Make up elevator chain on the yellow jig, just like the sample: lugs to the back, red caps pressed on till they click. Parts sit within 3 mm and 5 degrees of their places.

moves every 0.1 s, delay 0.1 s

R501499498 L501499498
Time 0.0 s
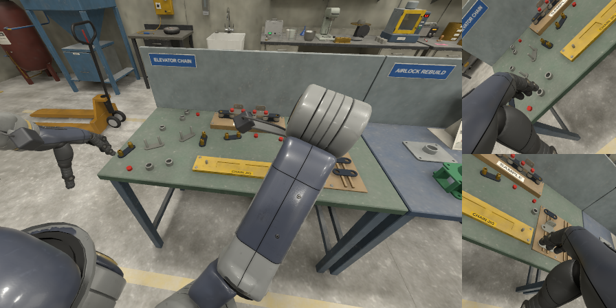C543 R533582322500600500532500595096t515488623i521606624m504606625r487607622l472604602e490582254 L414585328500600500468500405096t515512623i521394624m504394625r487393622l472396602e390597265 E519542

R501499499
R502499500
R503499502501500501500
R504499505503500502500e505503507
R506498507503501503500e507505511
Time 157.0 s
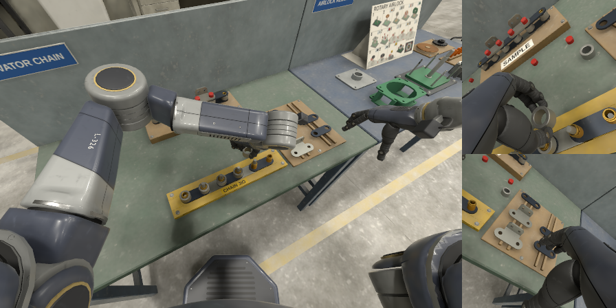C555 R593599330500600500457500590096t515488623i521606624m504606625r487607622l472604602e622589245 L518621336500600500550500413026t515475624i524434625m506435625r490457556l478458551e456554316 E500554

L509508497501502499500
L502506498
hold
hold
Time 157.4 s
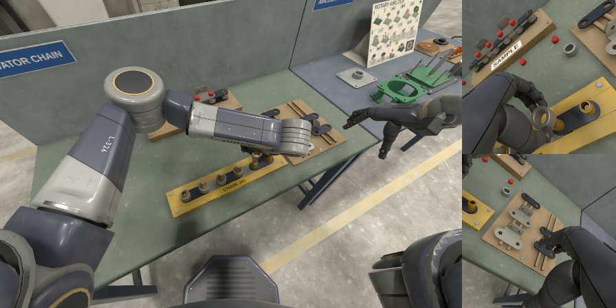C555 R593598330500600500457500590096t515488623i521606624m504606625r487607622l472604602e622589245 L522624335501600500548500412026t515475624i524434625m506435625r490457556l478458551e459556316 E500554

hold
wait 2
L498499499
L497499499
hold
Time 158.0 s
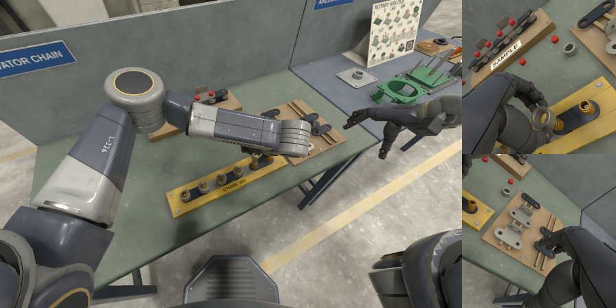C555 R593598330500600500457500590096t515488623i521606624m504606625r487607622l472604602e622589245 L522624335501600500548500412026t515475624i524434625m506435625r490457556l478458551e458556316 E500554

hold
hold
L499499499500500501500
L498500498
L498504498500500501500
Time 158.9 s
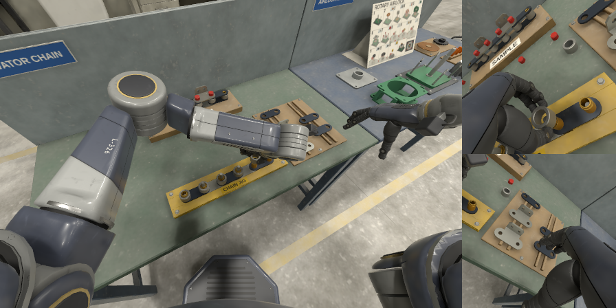C555 R593598330500600500457500590096t515488623i521606624m504606625r487607622l472604602e622589245 L521628335499600500548501412026t515475624i524434625m506435625r490457556l478458551e459558316 E500554

L499516499
L499512499e505506499
L499508499e504503499
L499504499i497514496m500512495e501500500
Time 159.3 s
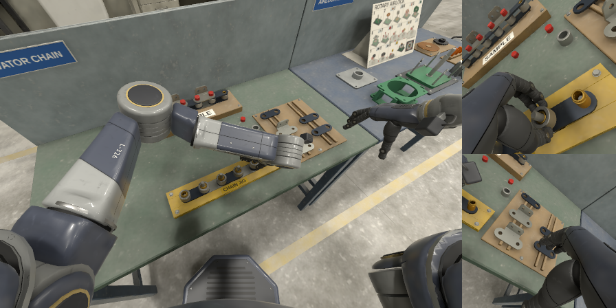C555 R593599330500600500457500590096t515488623i521606624m504606625r487607622l472604602e622589245 L521636335499600500548501412026t515475624i524434625m506435625r490457556l478458551e460563316 E500554

hold
hold
hold
Lt501481495i499511497m500509497
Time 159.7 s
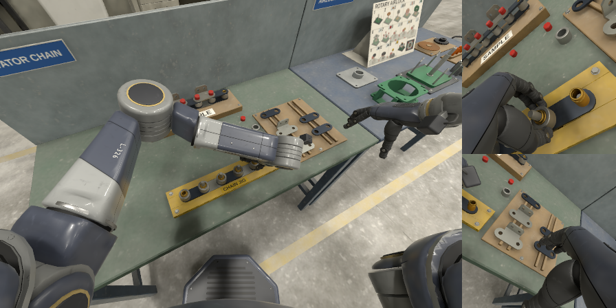C555 R593598330500600500457500590096t515488623i521606624m504606625r487607622l472604602e622588245 L521636335499600500548501412026t515475624i523434625m506435625r490457556l478458551e460562316 E500554

Lt500493499i500504499m500503499
Lt500501500i500499500m500499500
Lt500502500i500498500m500498500
Lt500503500i499496500m500497500
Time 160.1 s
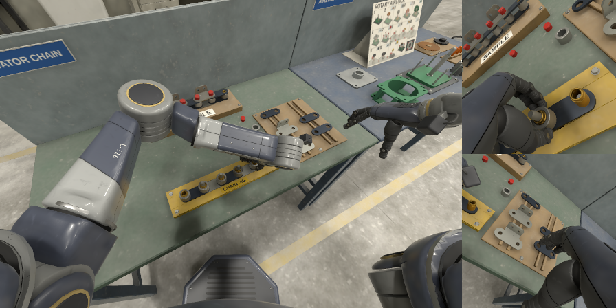C555 R593598330500600500457500590096t515488623i521606624m504606625r487607622l472604602e622588245 L521636335499600500548501412028t515477624i523433625m506434626r490457556l478458551e460562316 E500554

Lt500503500i500496500m500496500
Lt500509500i500490500m500489500r500502504l500502504
Lt500507500r500501503l500501503
Lt500504500i501494500r500502507l501502506
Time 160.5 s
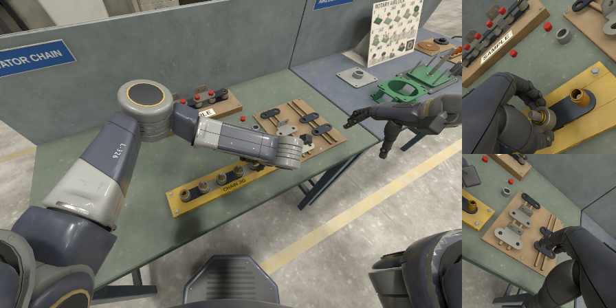C555 R593598330500600500457500590096t515488623i521606624m504606625r487607622l472604602e622588245 L521636335499600500548501412038t515481624i523427626m506428626r490457557l478459551e460562316 E500554

Lr500500504l501500503
Lr500500504l500500503
Lr500500502l500500502
Lr500500502
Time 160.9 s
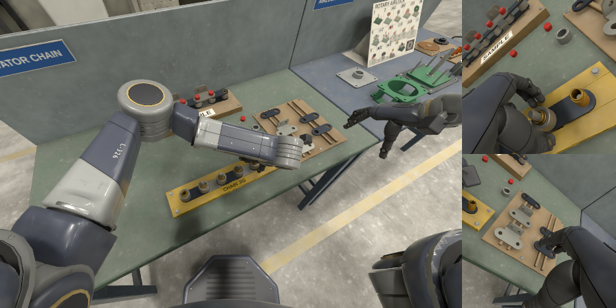C555 R593598330500600500457500590096t515488623i521606624m504606625r487607622l472604602e622588245 L521636335499600500548501412049t515485624i524421626m506421626r490459563l478460557e460562316 E500554

hold
Lr500500502l501500501
Lr500501501
L499498499r500501501
L499492499
L498484499l500501501
L496473498
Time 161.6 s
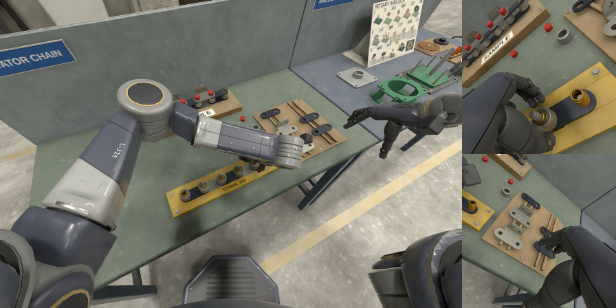C555 R593598330500600500457500590096t515488623i521606624m504606625r487607622l472604602e622588245 L521635335499600500548501412049t515485624i524421626m506421626r490460566l479460559e460561316 E500554

L492463498500501500500e490479501
L484458498500504500500e479474501
L475458498500506500500e469474500
L465464498500508500500e456477498
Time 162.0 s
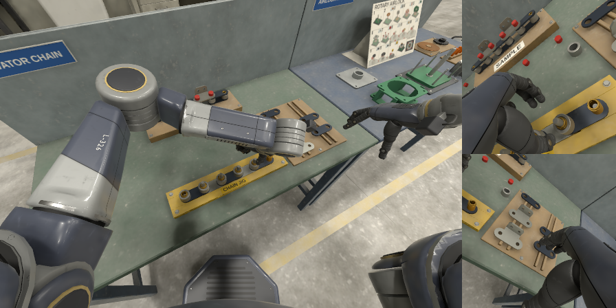C555 R593598330500600500457500590096t515488623i521606624m504606625r487607622l472604602e622589245 L518621335499600500545501411049t515485624i524421626m506421626r490460566l479461560e454553316 E500554

L457471498499510500500e447480494
L451480497499511500500e440482488
L448486496500512500500e436486481
L446491496500513500500e434492474
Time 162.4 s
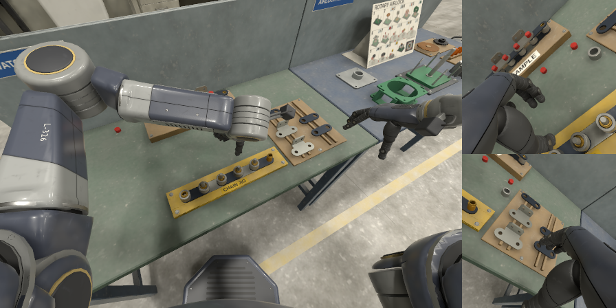C555 R593598330500600500457500590096t515488623i521606624m504606625r487607622l472604602e622589245 L500608334500600500532500405049t515485624i524421626m506421626r490460566l479461560e432544313 E500554

L446493497500513500500e433495466
L445494497500513500500e434500457
L445495496500513500500e436516450
L445495496499513500500e440522442
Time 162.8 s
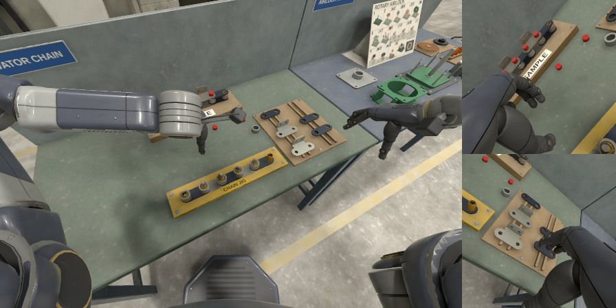C555 R593598330500600500457500590096t515488623i521606624m504606625r487607622l472604602e622589245 L477604333500600501512501401049t515485624i524421626m506421626r490460566l479461560e402542299 E500554

L445495497499512500500e449515435
L445495497500512500500e459511430
L445495497500513500500e469511429
L445494497500513500500e479512433
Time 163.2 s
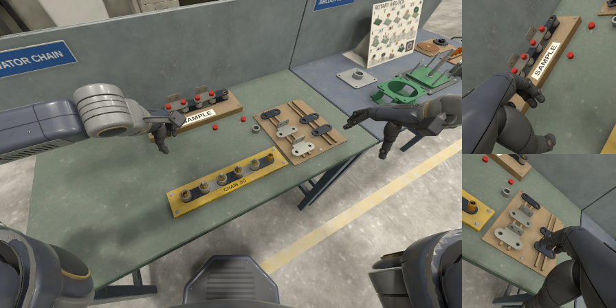C555 R593598330500600500457500590096t515488623i521606624m504606625r487607622l472604602e623589245 L454602332500600500493500400049t515485624i524421626m506421626r490460566l479461560e380549271 E500554

L445494497500513500500e488513441
L446494497500513500500
L447495497500513500500
L451495497500512501500
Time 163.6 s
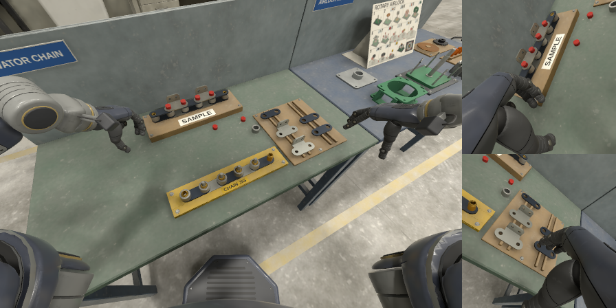C555 R593598330500600500457500590096t515488623i521606624m504606625r487607622l472604602e623589246 L427599331501600500471500404049t515485624i524421626m506421626r490460566l479461560e374557240 E500554

L458496497500511501500e501511484
L469497497500508501500
L480498498500505500500
L490499499500503500500
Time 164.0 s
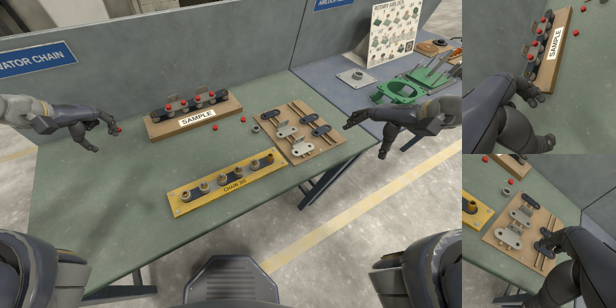C555 R593599331500600500457500590096t515488623i521606624m504606625r487607622l472604602e623589245 L411599330500600500458500409049t515485624i524421626m506421626r490460566l479461560e374562235 E500554

hold
hold
hold
hold
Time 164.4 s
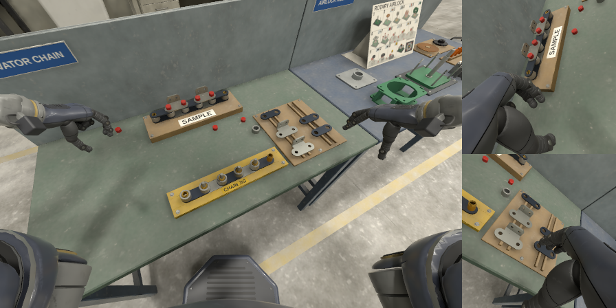C555 R593599330500600500457500590096t515488623i521606624m504606625r487607622l472604602e623589245 L409599330500600500457500410049t515485624i524421626m506421626r490460566l479461560e374563235 E500554

hold
hold
L501500499
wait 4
Ri501500500r500492501l500499501
Ri502500500m501500500r500462496l502480507
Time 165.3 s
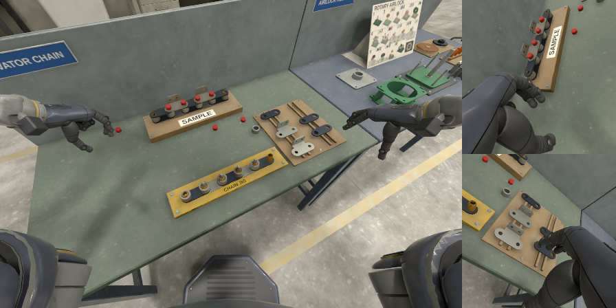C555 R593599330500600500457500590096t515488623i521606624m504606625r487607622l472604602e623589245 L409599330500600500457500410049t515485624i524421626m506421626r490460566l479461560e374563235 E500554

Ri502500500m502500500r502437471l505448498
Rm502500500r502446450l507437471
Rr502473451l505458452
Rr501495472l502487461
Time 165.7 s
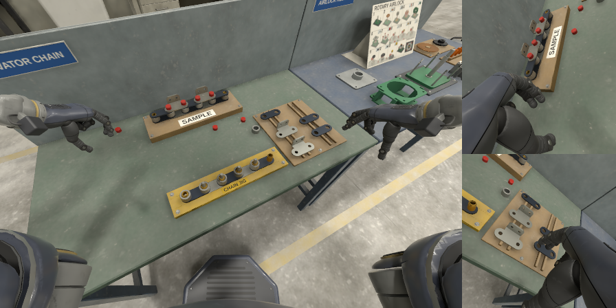C555 R593599330500600500457500590096t515488623i523606624m506606625r489545595l477552600e623589245 L409599330500600500457500410049t515485624i524421626m506421626r490460566l479461560e374563235 E500554

Rl500500482
hold
R497500501t500508501i501489501m500492500r500500499l501500498
R492500505t500512501i501485501m500488500
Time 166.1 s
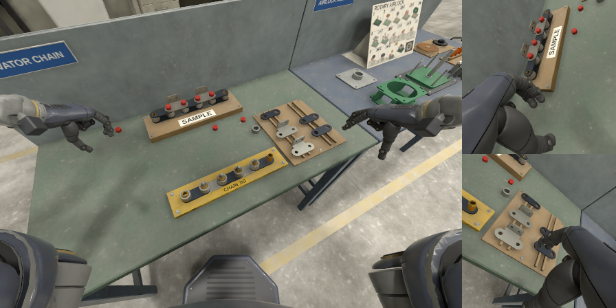C555 R593599330500600500457500590096t515488623i523606624m506606625r490540567l478538561e623589245 L409599330500600500457500410049t515485624i524421626m506421626r490460566l479461560e374563235 E500554

R485501511t500512501i500487500m500488500
R477501518t500512500i500489500m500488500
R469502524t500513500i500488500m500488500
R463503528t500513500i500494500m500488500
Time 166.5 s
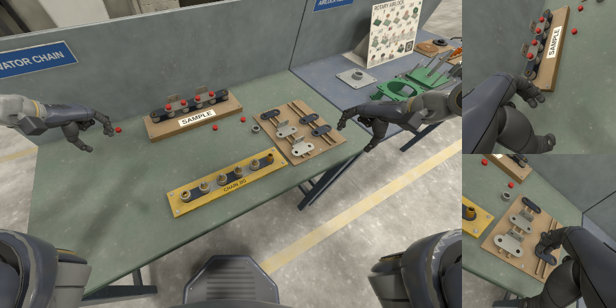C555 R587599336500600500457500590074t515502624i524589625m506592625r490540566l479539560e622589252 L409599330500600500457500410049t515485624i524421626m506421626r490460566l479461560e374563235 E500554

R460503530t500505500i500495500m500495500e495491538
R460503530t500504500i500497500m500495500
R460502530i500498500m500498500
R460502530t501516498i499492499m500491498r500501498l500501498
